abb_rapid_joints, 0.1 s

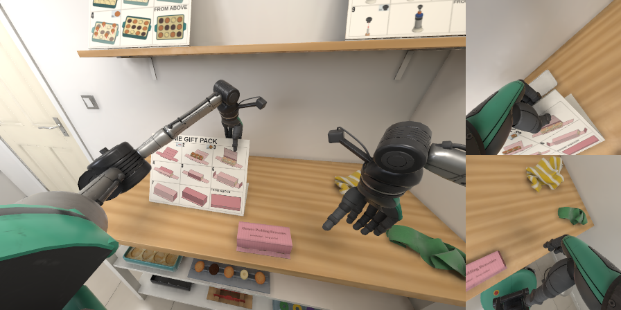R joints 88 39 -78 114 77 -103 113, 410 -72 203, -29 29 -91, 70 -59 -40, 96, tips 15 -12 123, 21 105 125, 4 106 126, -13 107 121, -28 105 102. L joints 72 46 -48 86 55 -97 42, 570 285 237, -21 -5 -98, -94 -26 22, 1, tips 15 -36 124, 21 -52 126, 2 -51 126, -13 -52 122, -28 -85 110. Torso joints 337. Base. Head 28 30. Camera 99 42 536, 74 41 -53, 47 -88 -2
T_ROB_R: MoveAbsJ [87.9,38.8,-77.9,113.6,77.4,-103.5,113.0], vmax, fine, tool0;
T_ROB_R: g_MoveTo 96.0;
T_ROB_R: Set_thumb [14.6,-11.8,122.9];
T_ROB_R: Set_index [21.2,104.5,124.6];
T_ROB_R: Set_middle [3.9,106.0,125.6];
T_ROB_R: Set_ring [-12.5,106.7,121.3];
T_ROB_R: Set_little [-28.4,104.8,102.0];
T_ROB_L: MoveAbsJ [72.0,45.7,-48.3,86.0,54.6,-97.1,41.5], vmax, fine, tool0;
T_ROB_L: g_MoveTo 0.8;
T_ROB_L: Set_thumb [14.6,-35.9,124.0];
T_ROB_L: Set_index [20.6,-51.8,125.6];
T_ROB_L: Set_middle [2.2,-51.4,125.5];
T_ROB_L: Set_ring [-12.9,-52.3,121.9];
T_ROB_L: Set_little [-28.1,-85.3,109.7];
Set_torso [337.1];
Set_base [0.0,0.0,0.0];
Set_head [28.0,30.1];

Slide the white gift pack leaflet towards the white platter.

T_ROB_R: MoveAbsJ [87.9,38.9,-77.9,113.7,77.5,-103.5,113.0], vmax, fine, tool0;
T_ROB_R: Set_thumb [14.7,-11.9,122.9];
T_ROB_R: Set_index [21.2,106.1,124.2];
T_ROB_R: Set_middle [3.9,106.3,125.6];
T_ROB_R: Set_ring [-12.5,106.9,121.3];
T_ROB_R: Set_little [-28.4,104.9,102.0];
T_ROB_L: MoveAbsJ [71.9,45.8,-48.2,86.2,54.5,-97.1,41.7], vmax, fine, tool0;
T_ROB_L: g_MoveTo 2.7;
T_ROB_L: Set_thumb [14.6,-34.9,123.0];
T_ROB_L: Set_index [20.6,-53.8,124.6];
T_ROB_L: Set_middle [1.2,-53.4,124.5];
T_ROB_L: Set_ring [-12.9,-53.5,121.6];
T_ROB_L: Set_little [-27.9,-86.7,109.7];
Set_base [0.0,0.1,0.0];
Set_head [27.8,30.0];
